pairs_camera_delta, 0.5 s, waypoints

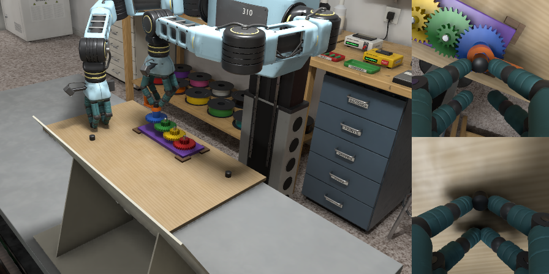R -321 -48 1252, -5 87 48, -52 -43 73, 12, tips 18 -14 131, 19 14 131, -19 7 130, -19 -6 130. L -135 -111 1208, -4 87 48, -92 -22 32, 14, tips 19 15 132, 19 -16 131, -19 -15 131, -19 16 131. Base. Camera 608, 4 -87 -49

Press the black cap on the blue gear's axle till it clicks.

R: position x=+0 y=+2 z=+1 rotation rx=+0.1 ry=+0.1 rz=-0.2 grip=-12 thumb thumb_x=+0 thumb_y=+5 thumb_z=-1 index index_x=+0 index_y=-7 index_z=-2 middle middle_x=+0 middle_y=-4 middle_z=-2 ring ring_x=+0 ring_y=+4 ring_z=-2 | L: position x=+0 y=-1 z=-1 grip=-1 thumb thumb_x=+0 thumb_y=-1 thumb_z=+0 index index_x=+0 index_y=+1 index_z=+0 middle middle_x=+0 middle_y=+9 middle_z=+0 ring ring_x=+0 ring_y=-9 ring_z=+0 | base forward=+0 left=+0 turn_left=+0.0
